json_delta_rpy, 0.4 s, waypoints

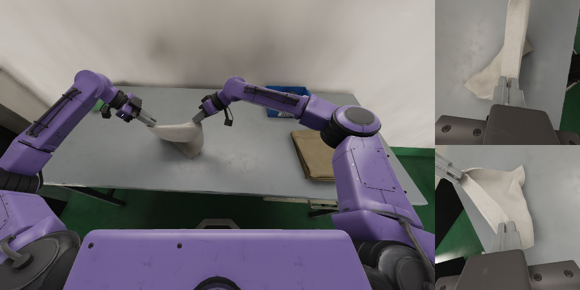R 548 90 987, -2 71 -70, 75 -46 -48, 3. L 529 275 994, 2 -54 -84, -100 -3 0, 5. Base. Head 0 57. Camera 120 0 1453, 54 0 -84, 0 -100 0

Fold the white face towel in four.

{"right": {"position": {"x": -8.7, "y": -28.7, "z": 63.6}, "rotation": {"roll": -2.3, "pitch": -10.5, "yaw": 11.1}, "grip": 0.02}, "left": {"position": {"x": -1.3, "y": -25.8, "z": 59.2}, "rotation": {"roll": -1.8, "pitch": 0.0, "yaw": -0.7}, "grip": 0.07}, "base": {"forward": -0.1, "left": 0.0, "turn_left": 0.0}}
